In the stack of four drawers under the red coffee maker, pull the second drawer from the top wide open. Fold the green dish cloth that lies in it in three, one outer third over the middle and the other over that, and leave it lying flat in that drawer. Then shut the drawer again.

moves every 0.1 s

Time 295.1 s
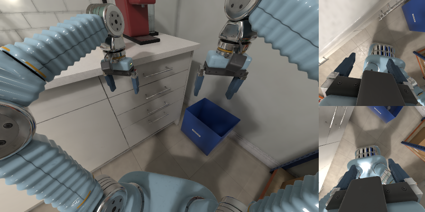C544 R543553322500600500598500483094e570531256 L462564344500600500598500483094e429532276

R500499499500500500492 L500499499
R495507511501503504500
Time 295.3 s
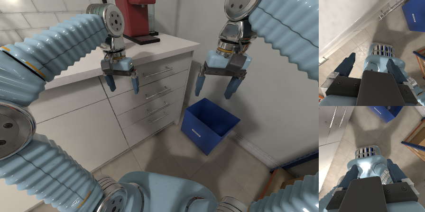C544 R542553322500600500598500483086e570531256 L462564344500600500598500482094e429532276

R486519528503507511492
R479529543504511516500
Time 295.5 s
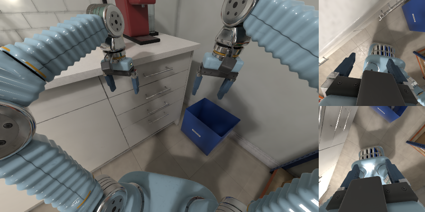C544 R539558329492600502597509477078e569531258 L462564344500600500598500482094e429532276

R476532549505512519492
R475532550505513519500 L500498499
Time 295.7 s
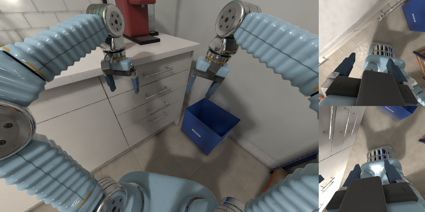C544 R535564338480598506593521470070e569531261 L462564344500600500598500482094e429532276

R476531550505513519492
R476531550505513519500
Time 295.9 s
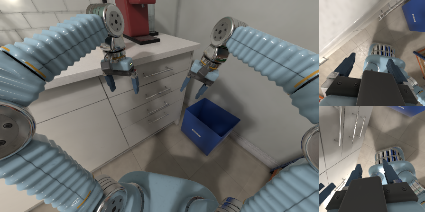C544 R530570348469595510587532463062e568532265 L462564344500600500598500482094e429532276

R477531550506512519492
R477531551506513520500
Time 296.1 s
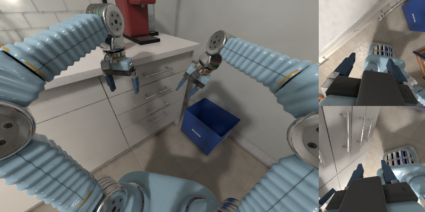C544 R526577357459590516580544458054e568533269 L462564344500600500598500482094e429532276

R477530550506513520492
R477530551506513520500
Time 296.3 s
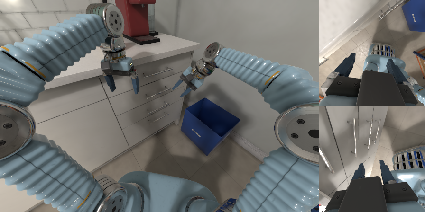C544 R522583367450583523569555453046e567535274 L462564344500600500598500482094e429532276

R477530550506513519493
R478530551505513519500
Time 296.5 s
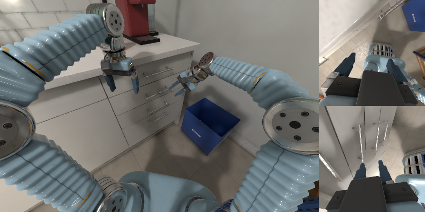C544 R517589377442576530558564450039e567537279 L462564344500600500598500482094e429532276

R478529550505513519497
R483524542505511516500
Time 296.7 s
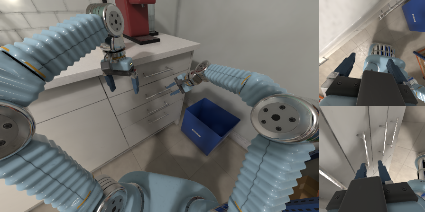C544 R513594386436568536546571447036e567540286 L462564344500600500598500482094e429532276

R487517531504508512500
R493509518503505507500
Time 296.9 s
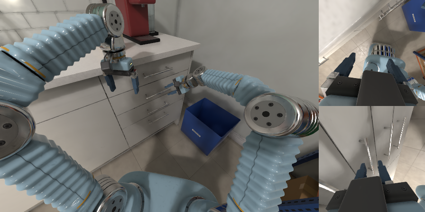C544 R511598391434563541539575447036e567543290 L462564344500600500598500482094e429532276

hold
hold
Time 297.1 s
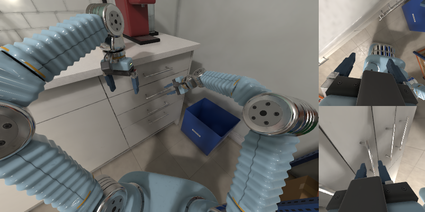C544 R511598393434562542537576447036e567544291 L462564344500600500598500482094e429532276

hold
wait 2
R500497499
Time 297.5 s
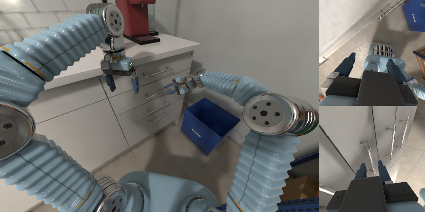C544 R511598393434561542537576447036e567544291 L462564344500600500598500482094e429532276

hold
R500497499
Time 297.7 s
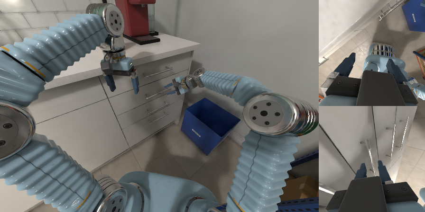C544 R511598392433561542537576447036e567544291 L462564344500600500598500482094e429532276

hold
hold
R491506505
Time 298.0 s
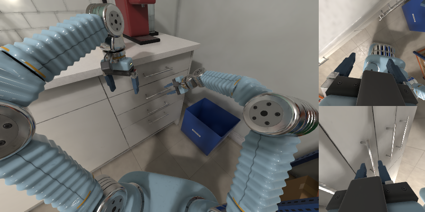C544 R511598393434561542537576447036e567544291 L462564344500600500598500482094e429532276

R482515511
R476521514
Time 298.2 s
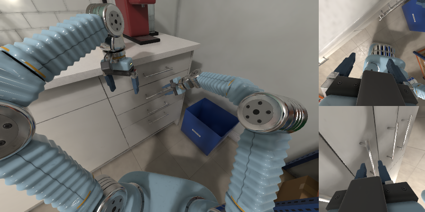C544 R507602395433562542537576447036e565546294 L462564344500600500598500482094e429532276

R478520514
R483514510
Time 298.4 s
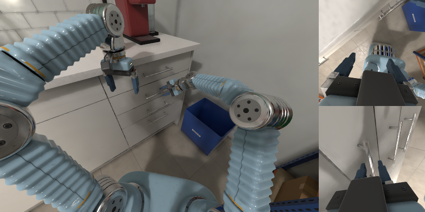C544 R502606398433562542537576447036e563548298 L462564344500600500598500482094e429532276

R488510507
hold
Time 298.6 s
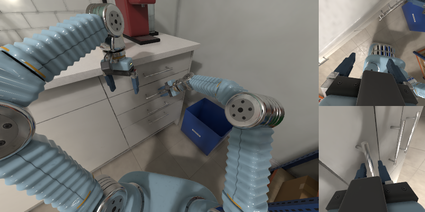C544 R500608399433562542537576447036e562550300 L462564344500600500598500482094e429532276

hold
hold
R500499499500500501464
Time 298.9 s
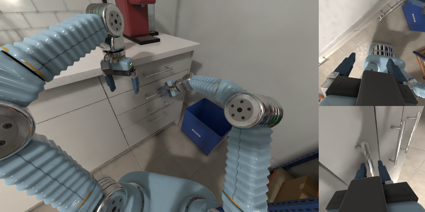C544 R500608399433561542537576447036e561550300 L462564344500600500598500482094e429532276

hold
hold
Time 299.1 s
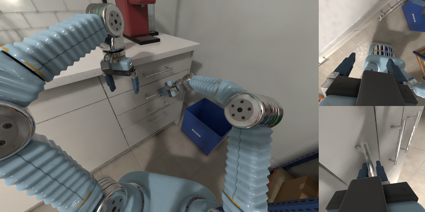C544 R500608399433561542536577447019e562550300 L462564344500600500598500482094e429532276

hold
hold
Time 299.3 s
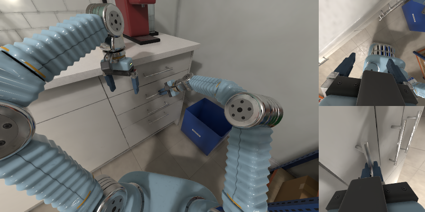C544 R500608399433561543537577447012e562550300 L462564344500600500598500482094e429532276

R501499500500500500500
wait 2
R509499488
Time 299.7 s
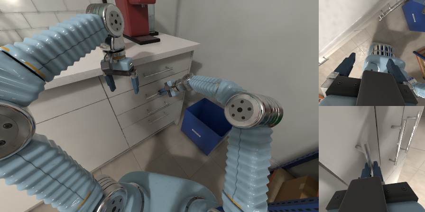C544 R500608399433561543537577447012e562550300 L462564344500600500598500482094e429532276

R518499475
R529499459
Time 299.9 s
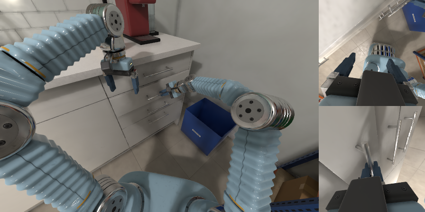C544 R504608394433561543536577448012e564548297 L462564344500600500598500482094e429532276

R536499449
R538499446
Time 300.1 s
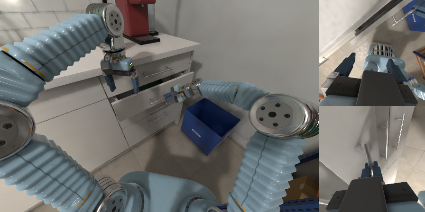C544 R510608385434561544536577448012e570544290 L462564344500600500598500482094e429532276

R538499446
R538499446
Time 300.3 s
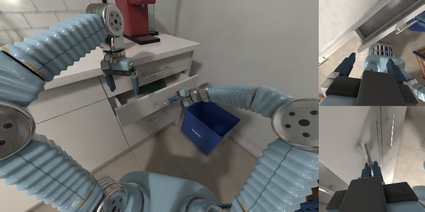C544 R517608375434561544536577448012e575540281 L462564344500600500598500482094e429532276

R538499446
R537499446
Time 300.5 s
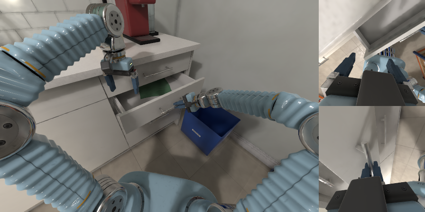C544 R524608365434561544536577448012e579537271 L462564344500600500598500482094e429532276

R537499447
R537499446
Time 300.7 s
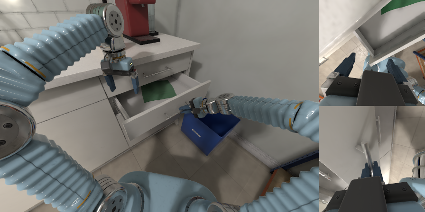C544 R531608355434561544536577448012e581535262 L462564344500600500598500482094e429532276

R537499446
R536499447
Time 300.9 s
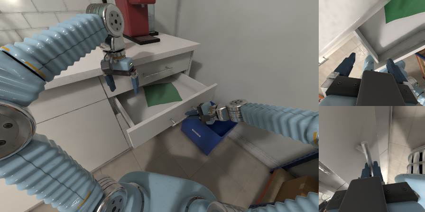C544 R538608345434561544536577448012e582534251 L462564344500600500598500482094e429532276

R536499446
R536499446
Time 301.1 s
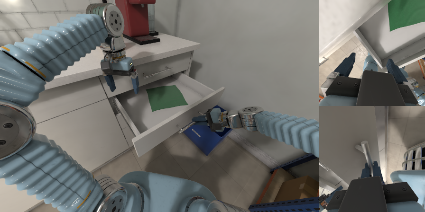C544 R545608335434561544536577448012e581533242 L462564344500600500598500482094e429532276

R536499446
R536499446
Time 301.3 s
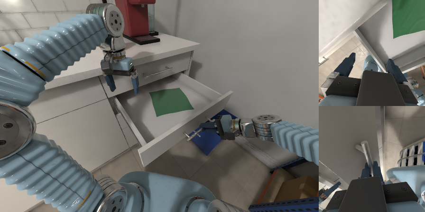C544 R552608325434561544536577448012e580533232 L462564344500600500598500482094e429532276

R535499447e490505459
R531499452
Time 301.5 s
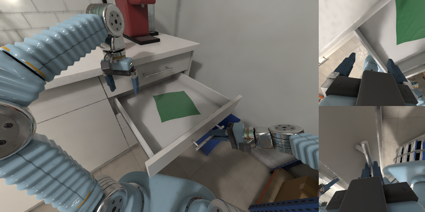C544 R559608315434561543537577448012e577534224 L462564344500600500598500482094e429532276

R526499460
R517499471
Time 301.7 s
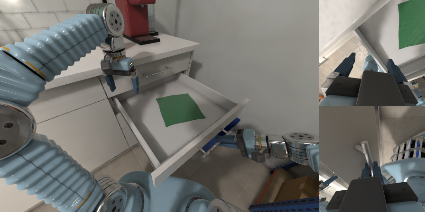C544 R564608308434561543537577448012e575535218 L462564344500600500598500482094e429532277

R510499481
R503499491
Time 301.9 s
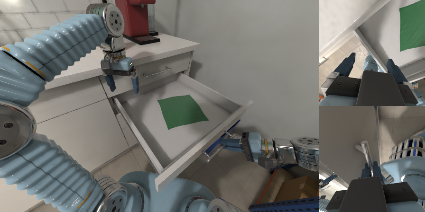C544 R565608306434561543537577448012e574535216 L462564344500600500598500482094e429532277

hold
R499499497
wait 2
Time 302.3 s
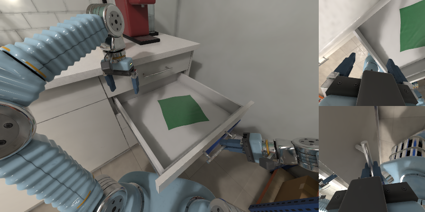C544 R566608305434561543537577448012e574535216 L462564344500600500598500482094e429532277

R499499497499500500520 L511507497500507500485
R501497497 L523515495500514500470
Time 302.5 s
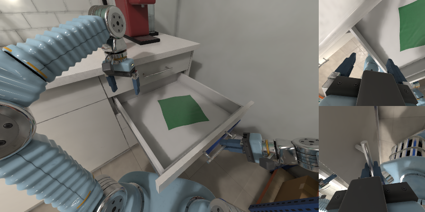C544 R566608305433561543536577447020e574535216 L465566343500600500597500477084e429532277

R510485492498501499500 L530521494500519500500
R519470489496502496500 L531521494500519500473
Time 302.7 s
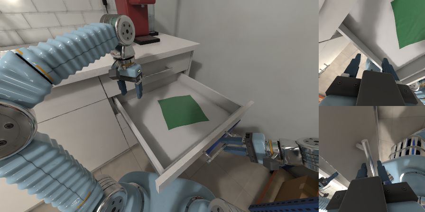C544 R568605304434562543537576446032e573536215 L471570342500600500594500465057e430532277

R518456491490506491500 L530521493500520500500
R510448497484511485500 L531522493500520500489
